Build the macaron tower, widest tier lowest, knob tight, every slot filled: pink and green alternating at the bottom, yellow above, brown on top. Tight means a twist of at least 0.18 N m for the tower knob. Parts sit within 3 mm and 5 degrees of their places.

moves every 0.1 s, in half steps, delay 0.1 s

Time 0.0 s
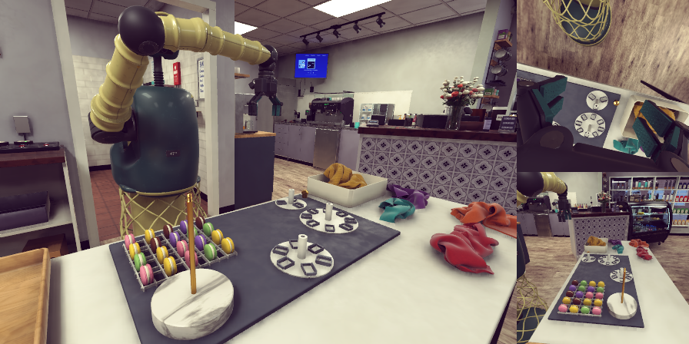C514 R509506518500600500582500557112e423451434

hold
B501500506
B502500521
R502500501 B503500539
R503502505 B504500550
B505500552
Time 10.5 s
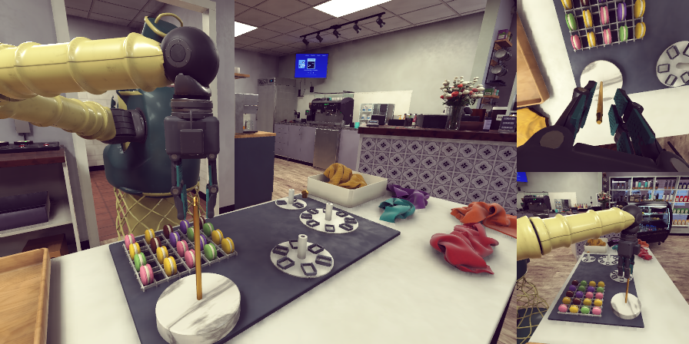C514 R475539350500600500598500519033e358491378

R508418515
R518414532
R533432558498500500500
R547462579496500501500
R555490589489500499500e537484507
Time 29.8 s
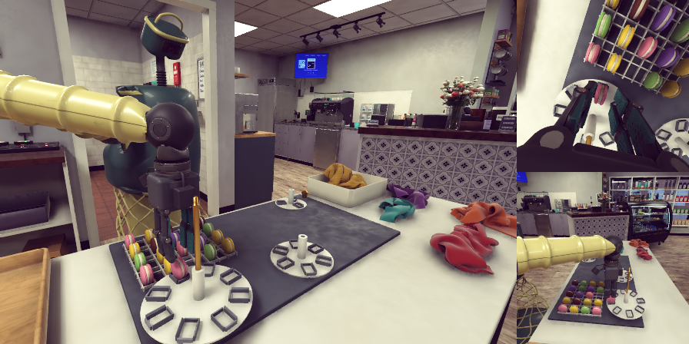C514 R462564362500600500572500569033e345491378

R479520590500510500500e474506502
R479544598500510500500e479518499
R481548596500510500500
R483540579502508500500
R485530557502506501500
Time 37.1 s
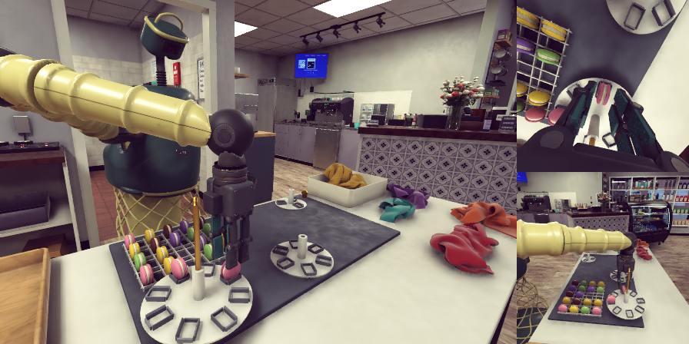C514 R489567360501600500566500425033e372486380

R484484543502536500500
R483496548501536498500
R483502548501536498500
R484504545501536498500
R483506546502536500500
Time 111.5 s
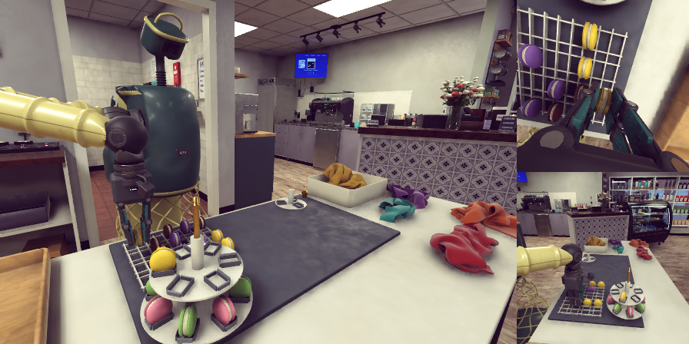C514 R433571384501600500414500448021e314490385

R574442465498536500500
R574446467498538500500e572464492
R576448465500538498500
R577454462500536498500
R579466460498536499500
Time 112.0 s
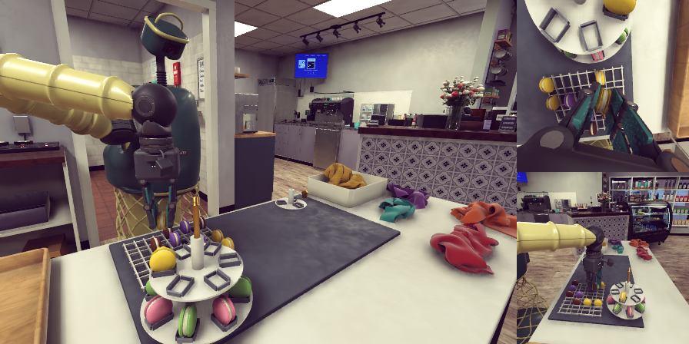C514 R453556374500600500402500482021e334479383

R584478458498538500500
R586494456500538500500
R582508457500534498500
R560522468498528499500
R535528483498520499500
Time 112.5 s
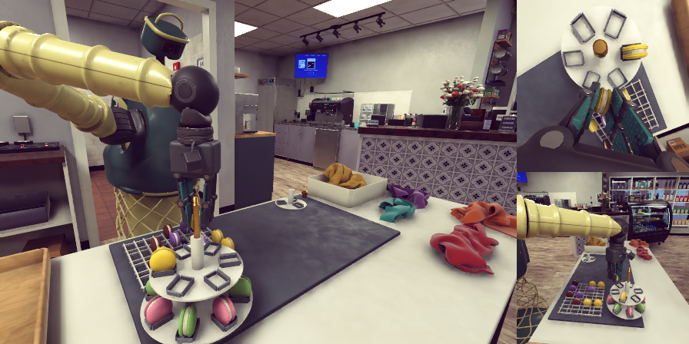C514 R475551362500600501401499516021e359473383

R513520493498510499500
R501506498
hold
hold
R499506502
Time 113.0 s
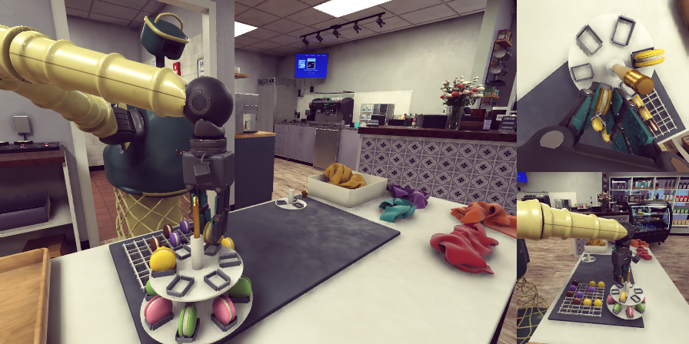C514 R480555359500600500403500526021e364474383

R499514502
R499520502
R500520502
R500514502
hold
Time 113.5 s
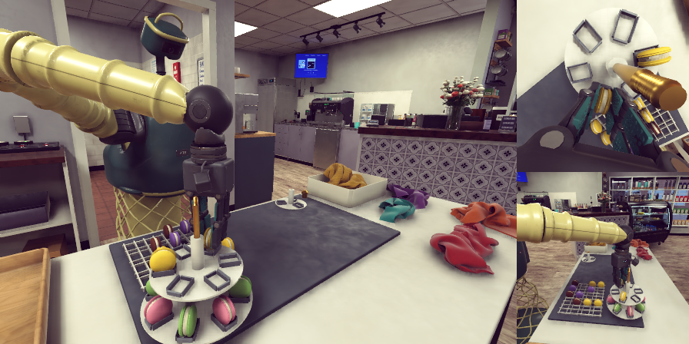C514 R480559359500600500403500526021e364475383

hold
R500500500500500500514
R500500500500500500512
hold
R500498502
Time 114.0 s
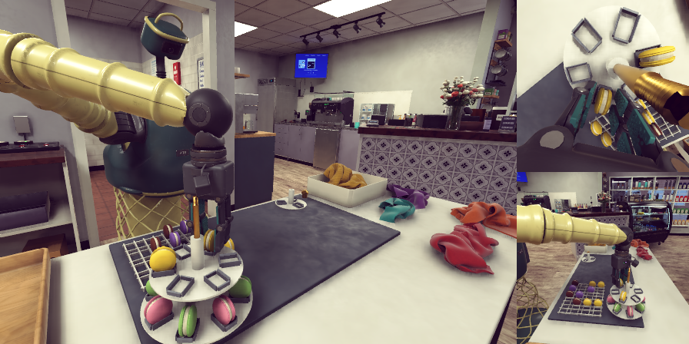C514 R480560359500600500403500526034e364476382

R500494502
R500474500
R499452502500498500500e490490502
R496434517502486500500
R496434532504472499500
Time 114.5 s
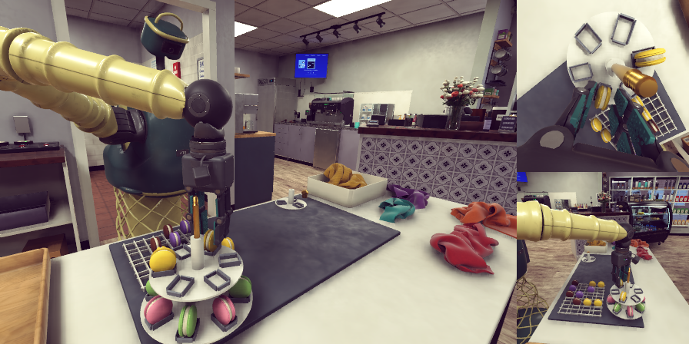C514 R479555359500600500403500525033e363474383

R495464555504466499500
R496502573504464501500
R495528578504462501500
R496542575504462501500
R498548573504464501500
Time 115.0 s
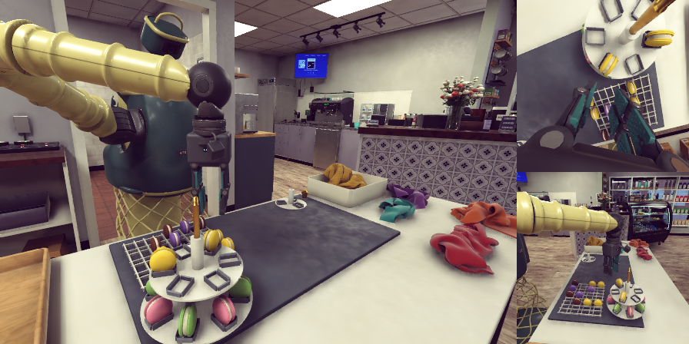C514 R478549375500600503400500494033e359473383

R497550571504464501500
R497552569507462502500
R495554569507462502500
R497556569504464501500
R497554563504466501500e515526492
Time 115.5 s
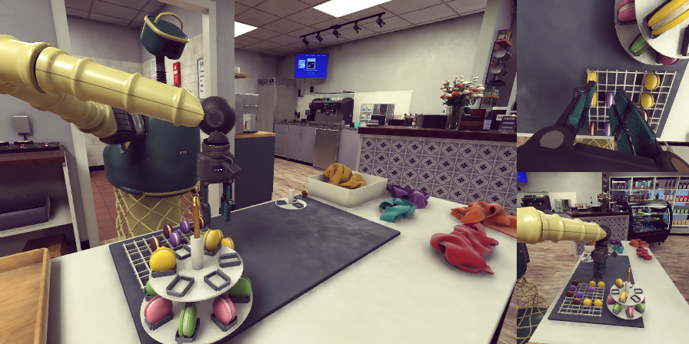C514 R477563394497600507409500459033e362477382

R496540550504472501500e515524494
R495528536502480501500
R497514519
hold
hold
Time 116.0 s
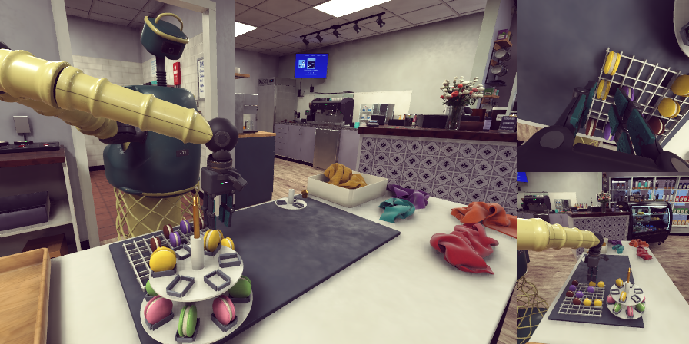C514 R475573406494600508420500440033e366481381

hold
R500500500500498500500
R500502500
R500522502
R500542502
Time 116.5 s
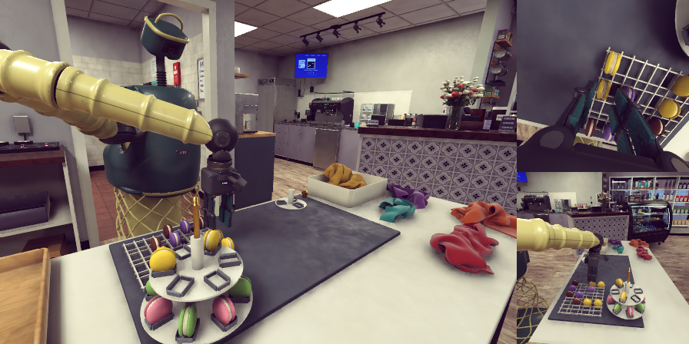C514 R476573406494599508421500439033e366481381

R500546502
R500536500
R498520500
hold
hold
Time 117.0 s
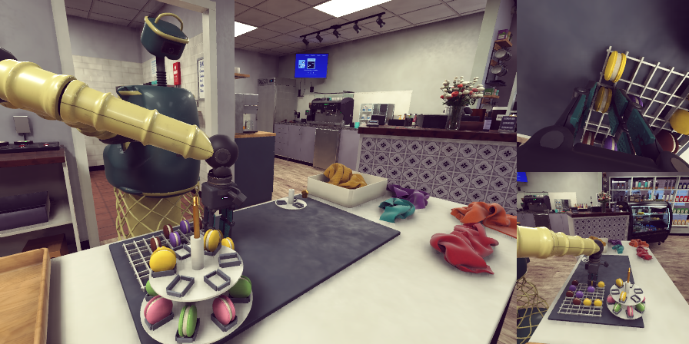C514 R475583406494599508420500439033e368485380

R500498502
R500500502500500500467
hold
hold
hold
